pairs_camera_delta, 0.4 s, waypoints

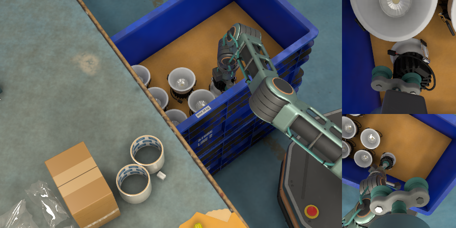R 122 -358 1591, 4 45 89, 20 -88 43, 40. L 180 -102 1848, 4 44 90, -39 -82 42, 0. Camera 2122, -4 -45 -89

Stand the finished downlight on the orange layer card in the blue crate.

R: position x=+0 y=+0 z=+0 | L: position x=+0 y=+0 z=+0 rotation rx=-1.0 ry=+0.3 rz=+0.0
